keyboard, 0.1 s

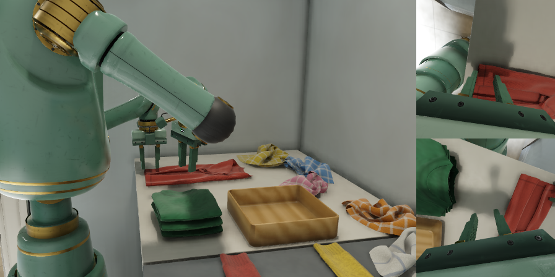R -58 330 1033, -6 100 7, -64 -10 76, 36. L -193 389 1215, 2 100 -7, 97 0 24, 36. Base. Camera 1222, 0 24 97, 100 -1 0

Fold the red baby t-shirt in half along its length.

R> a5 f1 w5 q3 z4 L> z4
